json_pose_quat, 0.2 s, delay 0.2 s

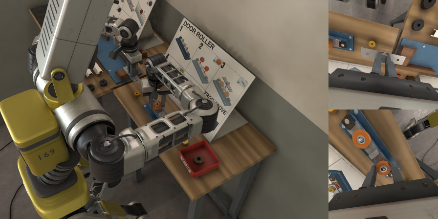R 379 66 58, 0 0 -100, -90 43 0, 37. L 372 244 97, 0 0 -100, 4 100 0, 11. Base. Camera -83 -646 970, 38 55 -74, 83 -56 1
{"right": {"position": [0.379, 0.066, 0.058], "rotation": [0.001, -0.533, 0.846, 0.001], "gripper": 0.037}, "left": {"position": [0.372, 0.244, 0.097], "rotation": [0.000, -0.018, -1.000, -0.001], "gripper": 0.011}, "base": [0.000, 0.000, 0.000]}

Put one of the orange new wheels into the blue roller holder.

{"right": {"position": [0.377, 0.067, 0.058], "gripper": 0.031}, "left": {"position": [0.372, 0.244, 0.098], "rotation": [0.000, -0.018, -1.000, 0.000], "gripper": 0.000}}
